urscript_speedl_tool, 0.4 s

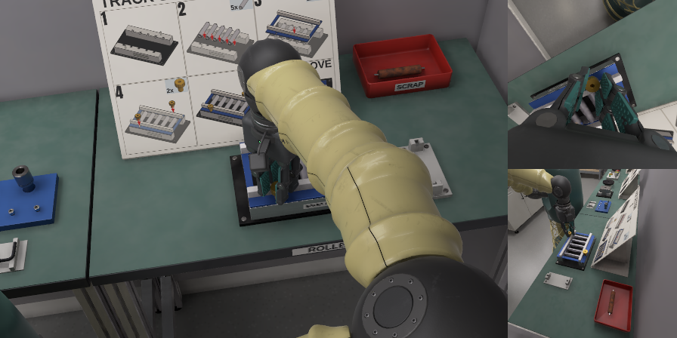R -15 766 652, 0 100 0, -82 0 58, 22. Camera 1700, -5 74 67, 100 7 0

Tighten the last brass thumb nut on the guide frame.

speedl(in_tool([0.000, 0.001, 0.000, -0.03, 0.00, 1.49]), a=5)
rq_move(255)
